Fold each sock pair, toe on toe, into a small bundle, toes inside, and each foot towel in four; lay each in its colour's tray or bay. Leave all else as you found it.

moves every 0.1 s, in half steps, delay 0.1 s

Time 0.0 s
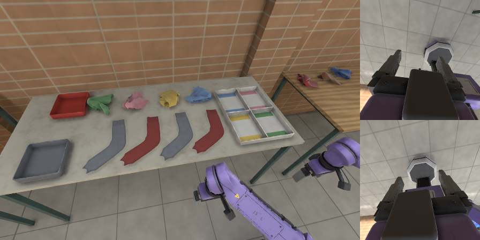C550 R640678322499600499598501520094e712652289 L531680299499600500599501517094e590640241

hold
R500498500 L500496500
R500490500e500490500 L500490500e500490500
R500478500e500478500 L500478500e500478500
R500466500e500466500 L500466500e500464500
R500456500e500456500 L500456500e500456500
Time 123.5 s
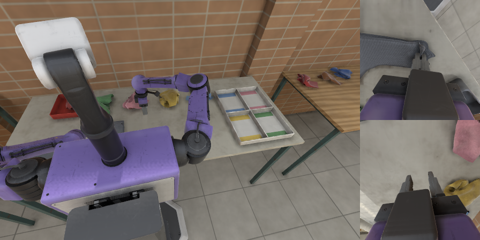C550 R449697434501600498480502598043e523620400 L387722356505600496430501429004e323638308

hold
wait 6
L507492506498496501500
L513476512498492501500
L518464518496492502500
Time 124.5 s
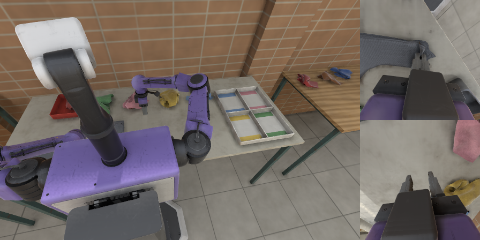C550 R449697434501600498480502598043e523620400 L387721357505600496431501428004e323638308

L520456522496492502500
L521454526496492502500
L520454528497490499500
L519458525497490499500
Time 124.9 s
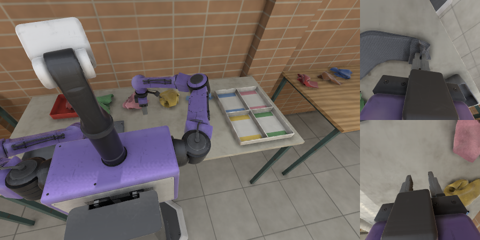C550 R449697434501600498480502598043e523620400 L391714361505600494435499424004e324636314

L515466520498492501500
L512478513
L507490506498498501500
hold
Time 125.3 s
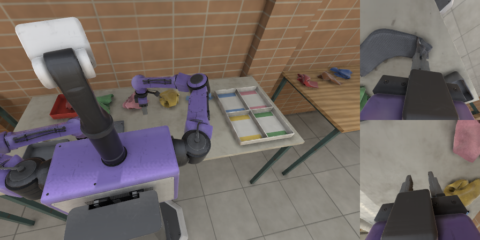C550 R449697434501600498480502598043e523620400 L393708364505600494438498422004e325634319

L500500500
hold
L501498502500498500500e499506498
L508490514499492503500
L517482530495486504500
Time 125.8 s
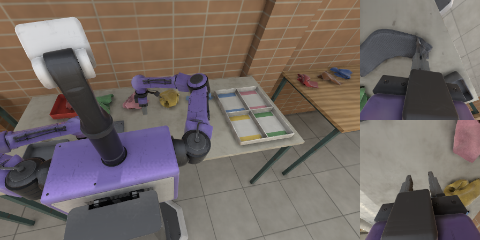C550 R449697434501600498480502598043e523620400 L393708364505600493438498421004e325634319

L525474546494482507500
L533470554492480508500
L534472555492480508500
L534478555492478506500
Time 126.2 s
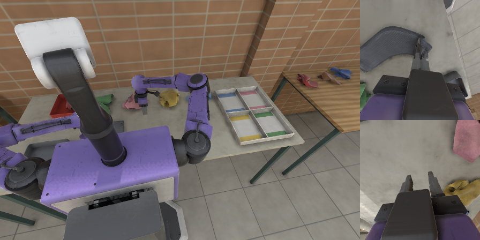C550 R449697434501600498480502598043e523620400 L397704371502599490446493416004e328632329

L530488552492478506500e538490566
L527496550492478506500e537498558
L523504547492480506500
L522508547492480506500
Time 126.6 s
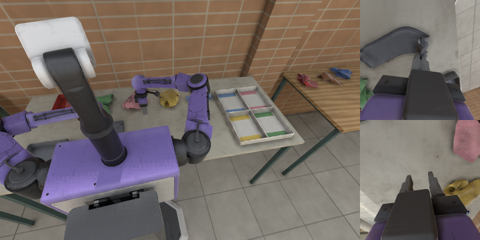C550 R449697434501600498480502598043e523620400 L402701380500599485458486410004e335630341

L522512547492480506500
L519516546491478504500
L515516546491478504500
L508516546491480504500
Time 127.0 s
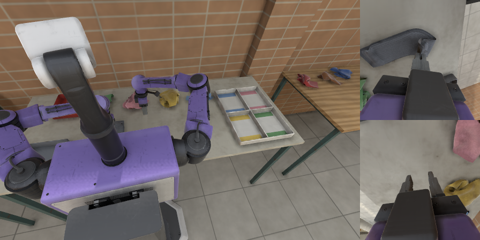C550 R449697434501600498480502598043e523620400 L406703389499598479470480407004e342630350

L506518547492482506500
Re500498500 L506524545492484506500e537518532
L505532543493486505500
L506540541493488503500
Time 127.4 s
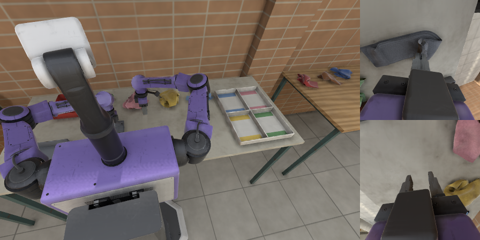C550 R449697434501600498480502598043e523620400 L407707397499596473481473406004e349631356

L503544540493488503500
L502542536491488504500
L500536532492488506500
L500530526492488506500
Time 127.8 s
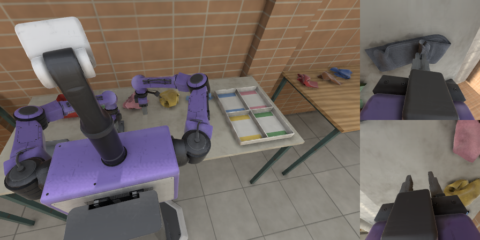C550 R449697434501600498480502598043e523620400 L408714404499594467489467406004e356636361

L502518516
L500508506
hold
hold
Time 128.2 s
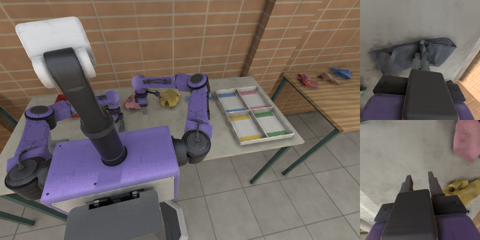C550 R449697434501600498480502598043e523620400 L408718407499593463495463407004e361638364

L500500500
hold
hold
L498500501
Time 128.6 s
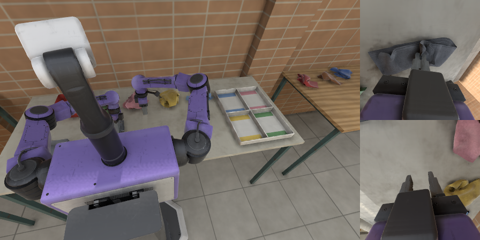C550 R449697434501600498480502598043e523620400 L408718407499593464494464407004e361638364

L494498500
L490498502
L490496502500500500514
L493496503500500500511
L496496502500500500523
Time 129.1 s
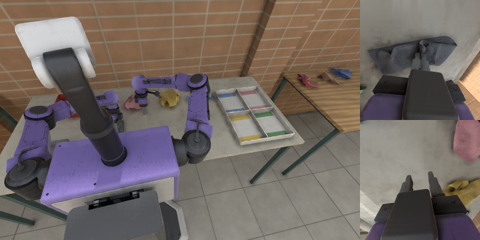C550 R449697434501600498480502598043e523620400 L406718408499593464494464407018e361638364

L501496502
L501494502500500500512
L500484506
L500472511500500500505e500492500
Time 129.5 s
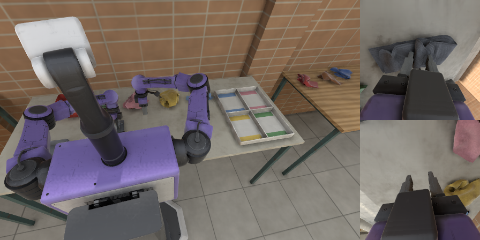C550 R449697434501600498480502598043e523620400 L406717408499593464494464407035e361637364

L498460516
L496452517500500500505
L489452509506508498500
R499500498500500500503 L481454495511516495505
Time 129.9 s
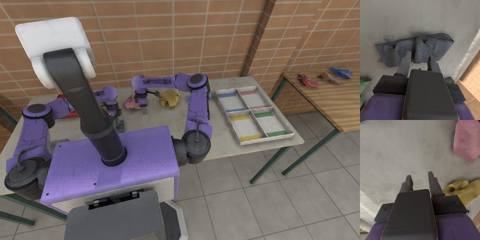C550 R449697434501600498480502598043e523620400 L406711410499593464494464407045e361635364

R490500497 L465454478517522493500
R475502493500500500496 L451452466518526492505e420480447
R451504492 L441456457518526492500
R431506490 L435462453518526492505
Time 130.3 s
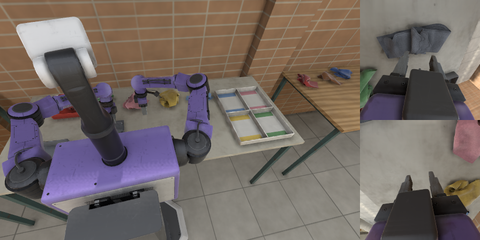C550 R447697433501600498480502598042e520620400 L400702407498596474480474405055e348630355

R409512488 L432468455518526492500
R396516484e408522497 L430474455518528492507
R390518480e399526492 L433478458515532494500
R389514478e401530485 L438484459511538495506
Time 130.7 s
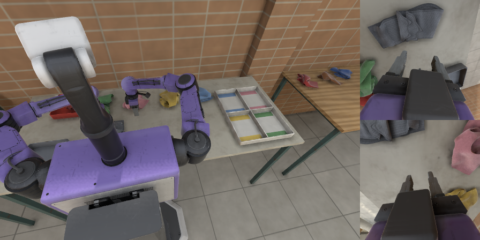C550 R434699431501600498479502598042e508622400 L389697400499599484466485407067e337628344

R399512481501500502503 L440488460509542496500
R411514484 L439488458507542497507
R428524488501500502496 L441488455507542497500
R442530489498500501500 L443490456507542497507
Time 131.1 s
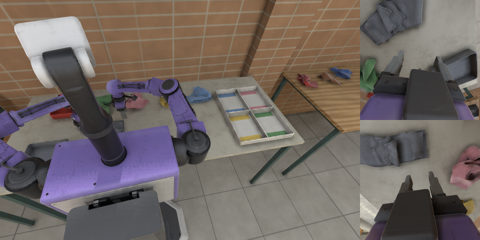C550 R416702428501600498480503598045e491627397 L378694393500600492445493417080e329629331

R451538492496500502500 L447492459508544499500
R458540493496500500500 L451492464508544499507
R463540494496500500500 L456494473508544499500
R469536493496500502500 L465494478507542497500
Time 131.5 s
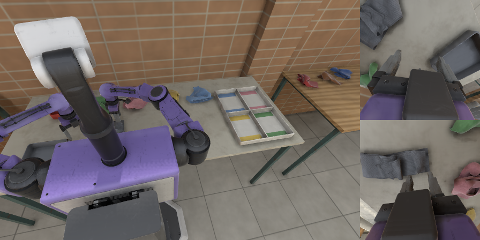C550 R406707426501600495480505598041e480633392 L369692386499600497425498434094e324630317

R481526495 L477496486506530498500
R490514497498500501500
R498504501
L501500502
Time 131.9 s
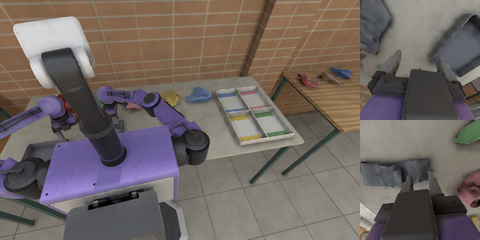C550 R402712425501600493480507598041e473638387 L364691382501600501413501450094e323630309

hold
hold
R501512502501500502500
R501524502
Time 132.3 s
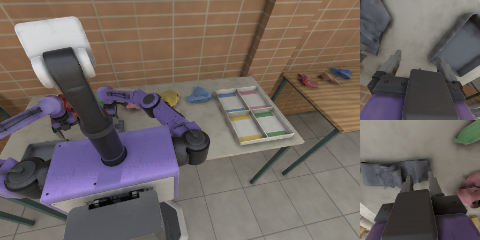C550 R402713425501600493479507598041e472638387 L364691383501600501413501450094e323630309

R503536503502500504500
R501540502
R502536504
R500528500
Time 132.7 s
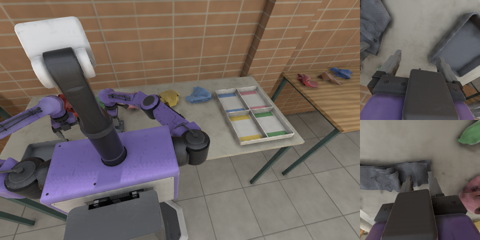C550 R402718426500600493479506598041e472641386 L364691383501600501413501450094e323630309

R500516500
hold
hold
hold
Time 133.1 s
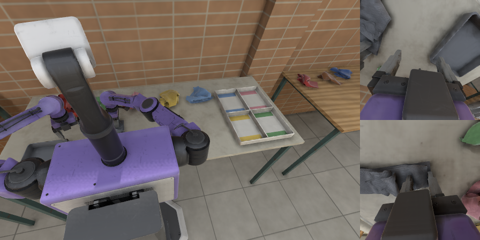C550 R402721426500600494479506598041e471643385 L364691383501600501413501450094e323630309

R500506500498500501490
R502506499498500501490
hold
R501504497500500500503
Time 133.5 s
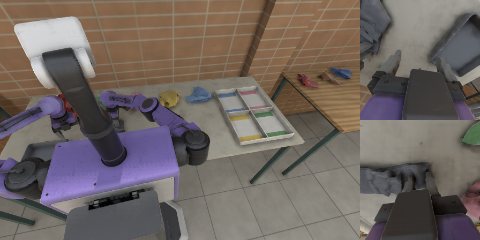C550 R402721426499600494479506598031e471643385 L364691383501600501413501450094e323630309

hold
hold
hold
R500504500498500501491
hold
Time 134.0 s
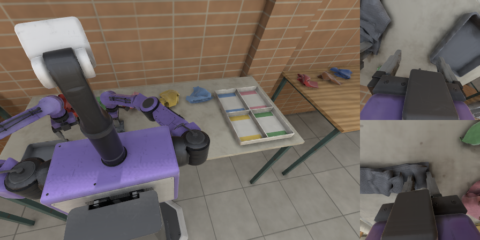C550 R402721426499600494479506598034e472643385 L364691383501600501413501450094e323630309

hold
hold
R499506498499502498494
hold
